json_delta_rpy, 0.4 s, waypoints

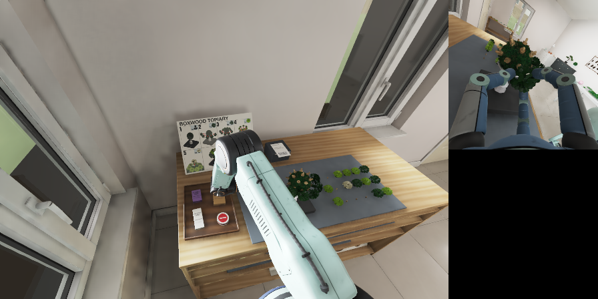R 417 -195 947, -34 -94 2, -94 34 1, 33, tips 0 -23 146, 21 13 146, -21 13 146. Base. Head -20 42. Camera 47 181 1580, 70 -25 -67, -34 -94 0

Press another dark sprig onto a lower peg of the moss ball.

{"arm": {"position": {"x": -1.5, "y": -8.7, "z": 0.2}, "grip": 0.13, "thumb": {"thumb_x": 0.0, "thumb_y": 14.1, "thumb_z": -6.4}, "index": {"index_x": -19.3, "index_y": -11.5, "index_z": -10.0}, "middle": {"middle_x": 19.8, "middle_y": -11.1, "middle_z": -10.0}}, "base": {"forward": 0.0, "left": -0.1, "turn_left": 0.0}, "head": {"pan": 0.1, "tilt": 0.1}}
